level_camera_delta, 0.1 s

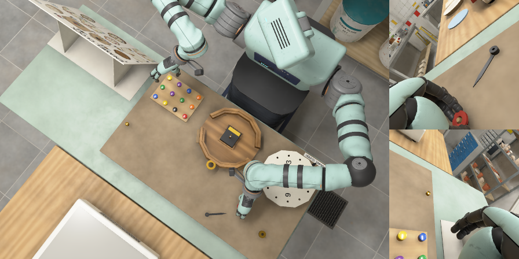R -81 1147 480, 0 100 0, -97 0 -25, 61, tips 13 3 105, 17 76 105, 3 76 105. L 179 1263 38, 0 100 0, 20 0 98, 16, tips 13 -26 104, 18 -55 105, 3 -53 105. Base. Camera 1289, 1 97 24, 100 -1 0

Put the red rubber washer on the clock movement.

R500500500500500500499t500500500i500500500m500499500 L499489499500500500485t501489497i500507498m500504499 B500500500
